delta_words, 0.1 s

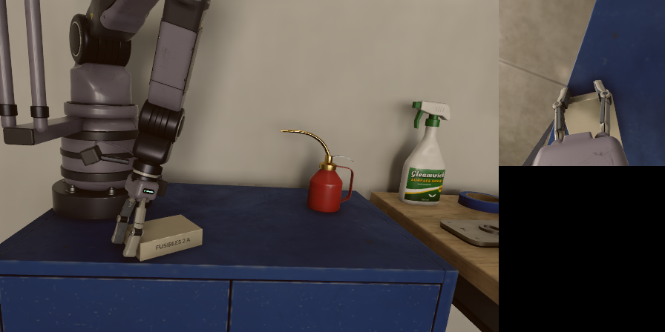R -181 245 494, -24 95 -20, -63 0 78, 42. Camera 1168, 1 22 98, 100 -7 0

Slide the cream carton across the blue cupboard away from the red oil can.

R right 9 away 9 cw 2
